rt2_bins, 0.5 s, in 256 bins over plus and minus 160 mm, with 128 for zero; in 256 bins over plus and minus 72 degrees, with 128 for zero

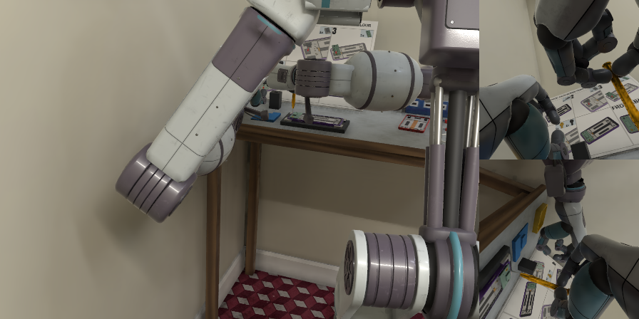R 590 260 944, 93 -29 -22, 31 95 6, 0, tips 25 46 133, 27 68 135, 9 56 79. L 671 354 902, 88 -31 -36, -41 -10 -91, 3, tips 24 -41 133, 27 -75 135, 9 -54 93. Base. Camera -817 214 1254, 92 13 -37, 15 -99 3

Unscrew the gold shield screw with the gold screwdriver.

0 128 127 127 128 129 132 255 128 128 128 128 128 128 128 128 128 128 128 128 128 128 128 248 128 128 128 128 128 128 128 128 128 128 128 128
